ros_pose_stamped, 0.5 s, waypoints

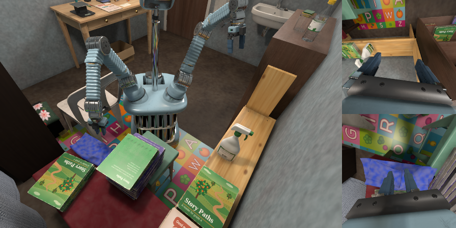R 415 -359 576, 2 -3 -100, 29 96 -3, 30. L 206 452 1010, 29 17 -94, -50 87 0, 94. Camera 1108 -85 1476, -66 14 -73, 13 99 7
right_pose: {position: {x: 0.4150, y: -0.3593, z: 0.5764}, orientation: {x: 0.145, y: 0.989, z: -0.015, w: 0.011}}
right_gripper: {position: 0.0301}
left_pose: {position: {x: 0.2059, y: 0.4520, z: 1.0104}, orientation: {x: -0.254, y: 0.952, z: 0.045, w: 0.167}}
left_gripper: {position: 0.0940}

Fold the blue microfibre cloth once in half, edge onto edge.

right_pose: {position: {x: 0.4058, y: -0.3762, z: 0.5805}, orientation: {x: 0.276, y: 0.961, z: 0.000, w: 0.000}}
left_pose: {position: {x: 0.2060, y: 0.4520, z: 1.0105}, orientation: {x: -0.254, y: 0.952, z: 0.045, w: 0.167}}
